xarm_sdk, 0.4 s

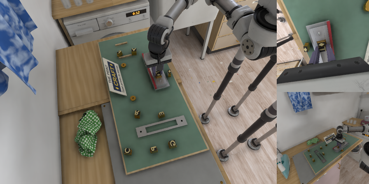R 583 -138 921, 0 0 -100, 100 0 0, 23. Base. Camera 760 387 1624, -7 -53 -84, -96 26 -8
arm.set_servo_cartesian([583.3, -137.8, 921.2, 179.9, 0.1, 90.2])
arm.set_gripper_position(175)
base.move(0.0, 0.0, 0.0)

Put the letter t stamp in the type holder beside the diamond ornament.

arm.set_servo_cartesian([582.7, -138.1, 921.1, 179.9, 0.1, 90.2])
arm.set_gripper_position(252)
